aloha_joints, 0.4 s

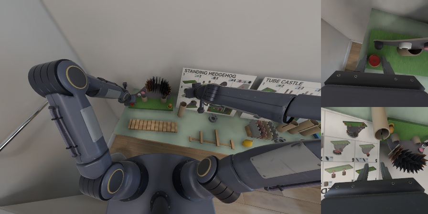R joints 32 9 44 125 96 -17 66, 495 -171 218, 73 16 -66, -20 98 2, 34. L joints -10 38 -15 106 -38 13 29, 545 218 40, 42 -1 -91, -1 -100 1, 42. Torso joints 479. Base. Head 0 54. Camera 45 0 683, 58 0 -82, 0 -100 0
[-0.167, 0.665, -0.266, 1.857, -0.655, 0.225, 0.513, 0.39, 0.561, 0.157, 0.772, 2.176, 1.669, -0.301, 1.153, 0.31, 0.479, 0.000, 0.000, 0.000, -0.002, 0.951]

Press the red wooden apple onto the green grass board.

[-0.188, 0.524, -0.246, 1.927, -0.643, 0.306, 0.488, 0.39, 0.561, 0.156, 0.772, 2.177, 1.669, -0.301, 1.153, 0.31, 0.479, 0.000, 0.000, 0.000, -0.003, 0.950]
